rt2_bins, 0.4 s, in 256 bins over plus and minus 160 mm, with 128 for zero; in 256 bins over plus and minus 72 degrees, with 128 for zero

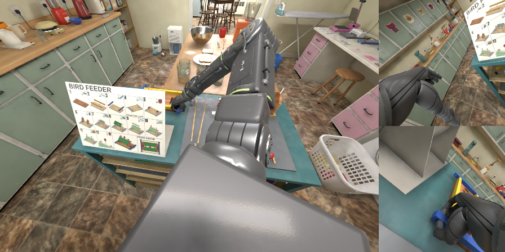R 411 -491 23, 0 0 -100, 94 34 0, 6, tips 15 26 90, 16 50 91, 5 38 53, -8 35 48, -18 35 43. L 532 171 192, 25 -7 -97, -93 25 -26, 81, tips 13 10 103, 18 -89 104, 3 -90 105, -11 -90 102, -24 -88 86. Base. Head -60 52. Camera 91 -66 560, 31 -53 -79, -87 -50 0

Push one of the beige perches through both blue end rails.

0 128 128 128 128 128 128 239 127 121 131 127 135 131 128 128 128 128 127 128 128 128 128 128 128 128 128 128 128 0 128 128 128 128 128 128 128 128 128 128 128 128 128 128 128 128 128 128 128 128
